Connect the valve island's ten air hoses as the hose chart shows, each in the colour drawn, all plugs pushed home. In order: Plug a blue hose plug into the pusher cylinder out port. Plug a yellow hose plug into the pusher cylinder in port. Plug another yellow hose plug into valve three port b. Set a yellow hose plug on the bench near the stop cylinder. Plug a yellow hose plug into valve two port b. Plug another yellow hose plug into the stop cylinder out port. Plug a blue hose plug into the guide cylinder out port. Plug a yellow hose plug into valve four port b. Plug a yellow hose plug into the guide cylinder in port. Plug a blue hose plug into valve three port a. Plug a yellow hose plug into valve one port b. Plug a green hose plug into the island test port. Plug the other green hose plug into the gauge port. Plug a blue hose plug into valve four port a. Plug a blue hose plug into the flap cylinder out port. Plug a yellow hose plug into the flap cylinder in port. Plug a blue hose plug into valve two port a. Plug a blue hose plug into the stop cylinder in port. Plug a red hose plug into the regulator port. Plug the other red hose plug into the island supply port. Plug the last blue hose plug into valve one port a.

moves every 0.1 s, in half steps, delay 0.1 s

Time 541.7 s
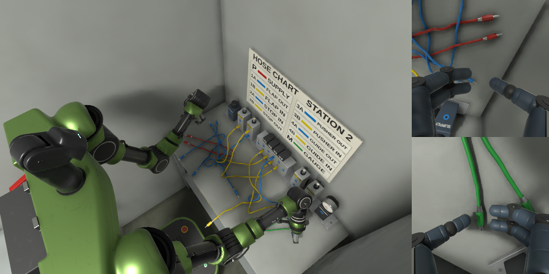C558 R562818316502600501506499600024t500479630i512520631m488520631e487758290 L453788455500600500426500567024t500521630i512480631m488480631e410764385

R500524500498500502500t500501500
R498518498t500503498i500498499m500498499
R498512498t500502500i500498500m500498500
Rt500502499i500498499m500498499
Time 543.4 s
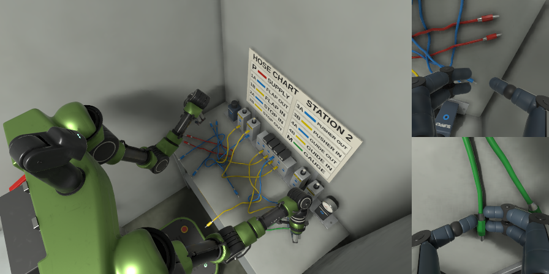C558 R563822317500600500505500600007t500488627i512512629m488513629e489756291 L453788455500600500426500567024t500521630i512480631m488480631e410764384

R500492498t500504499i500497499
R498486498
R498482500
R498480500i500496499m500496498
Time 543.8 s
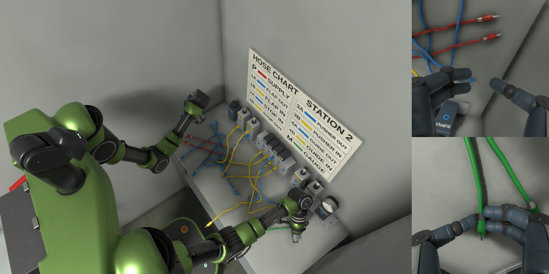C558 R563821317500600500505500600007t500488627i512512629m488513630e489756291 L453788455500600500426500567024t500521630i512480631m488480631e410764384

Rm500495498
R500492498t500504498
hold
hold
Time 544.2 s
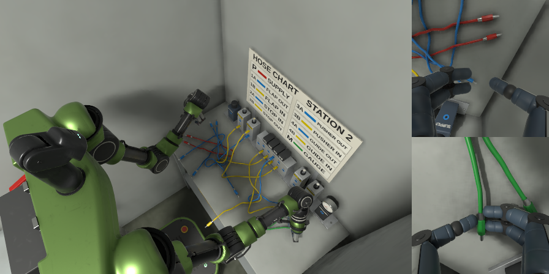C558 R563819317500600500505500600007t500488628i512512630m488513630e489756291 L453788455500600500426500567024t500521630i512480631m488480631e410764384

hold
R496488499502498500500
R494478501502494498500
R492462503503488494500
R491452505505484491500
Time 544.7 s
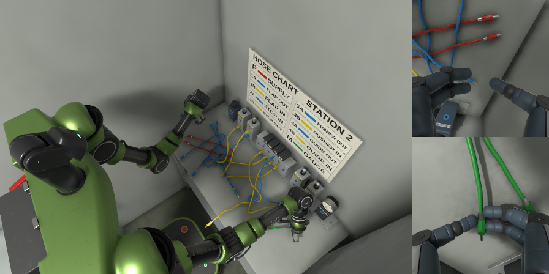C558 R563817317501600501504499600007t500488628i512512630m488513630e488757290 L453788455500600500426500567024t500521630i512480631m488480631e410764384

R487446510507482489500
R486446516507480489500
R485452526505480489500
R486458532503480490500
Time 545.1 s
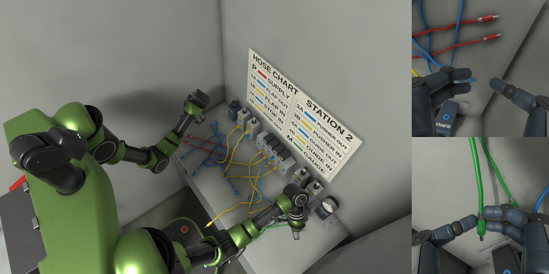C558 R561808319507600505493496600007t500488628i512512630m488513630e482760288 L453788455500600500426500567024t500521630i512480631m488480631e410764384

R485462540503482492500
R483466544503484492500
R484470548503486494500
R484474550501486496500
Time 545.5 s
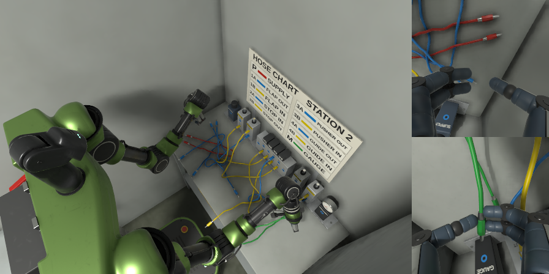C558 R559801326512599507481495598007t500488628i512512630m488513630e479761290 L453788455500600500426500567024t500521630i512480631m488480631e410764385

R484478552500486498500
R484482552498486498500
R484488552496484502500
R484494550497484504500
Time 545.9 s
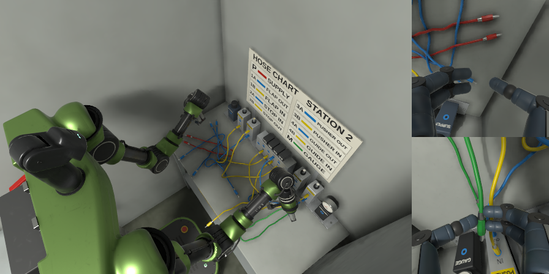C558 R556797336513599508473496596007t500488628i512512630m488513630e479760293 L453788455500600500426500567024t500521630i512480631m488480631e410764385

R488498534
R494498517
R498498502500498500500
hold
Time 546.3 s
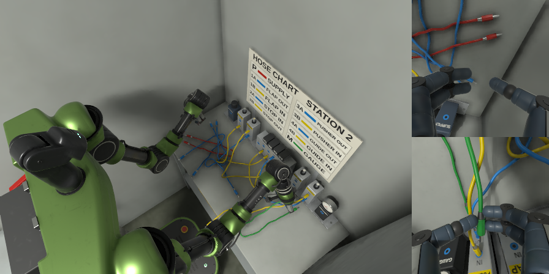C558 R554797343511599507466497594006t500488627i512512630m488513630e480758297 L453788455500600500426500567024t500521630i512480631m488480631e410764384

R500498496500500500500
hold
hold
R492500519497494504500
R487502538493486509500
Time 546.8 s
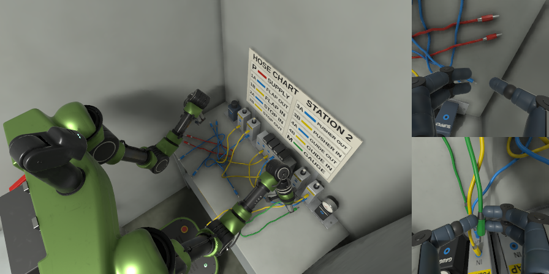C558 R554796343511599507466497594006t500488627i512512630m488513630e480758297 L453788455500600500426500567024t500521630i512480631m488480631e410764384

R482502553490482513500
R483504555490482513500
R483504555491482511500
R482504553495482507500
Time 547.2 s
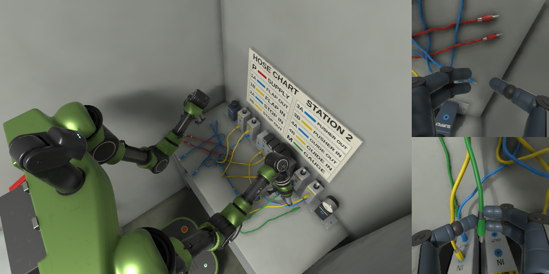C558 R552797351504600502457499590006t500488627i512512630m488513630e482755304 L453788455500600500426500567024t500521630i512480631m488480631e410764384

R484506552499482504500
R485506554500484502500
R489510556500486500500
R493512555500488500500
